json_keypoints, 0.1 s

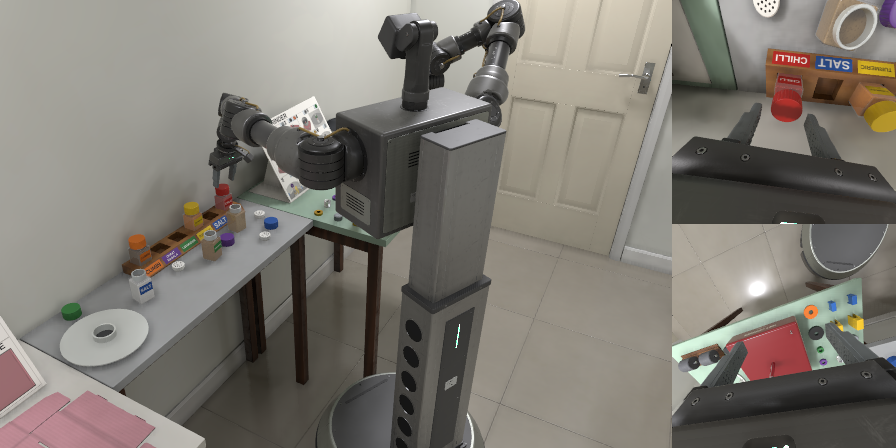R 371 -369 262, 0 0 -100, -31 95 0, 110. L 739 207 135, 25 7 -97, -29 96 0, 60. Base. Camera -904 927 996, 70 -51 -51, -59 -81 0
{"right": {"points": [371.0, -369.5, 382.1, 391.1, -430.8, 261.8, 350.9, -307.2, 262.3]}, "left": {"points": [709.4, 199.0, 251.5, 727.4, 245.7, 135.3, 750.5, 168.9, 135.6]}, "base": [0.0, 0.0, 0.000]}

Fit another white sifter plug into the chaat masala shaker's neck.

{"right": {"points": [370.7, -369.6, 382.1, 390.9, -430.9, 261.8, 350.7, -307.3, 262.3]}, "left": {"points": [696.7, 181.5, 255.7, 709.3, 226.6, 138.1, 730.7, 149.3, 138.1]}}
